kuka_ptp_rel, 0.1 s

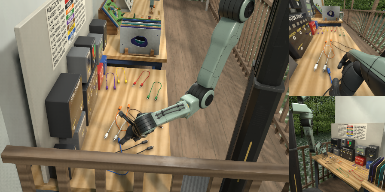R joints -58 14 83 -37 -113 161, 446 291 61, 52 4 -85, -18 -97 -16, 22, tips 22 28 129, 22 85 131, 8 53 90, -14 49 79. Torso joints 694. Base. Camera 130 1264 964, 20 -82 -54, -96 -28 6

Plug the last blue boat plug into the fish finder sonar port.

PTP_REL {A1 0.02, A2 -0.13, A3 -0.61, A4 0.05, A5 -0.19, A6 0.97}
GRIP(21.4)
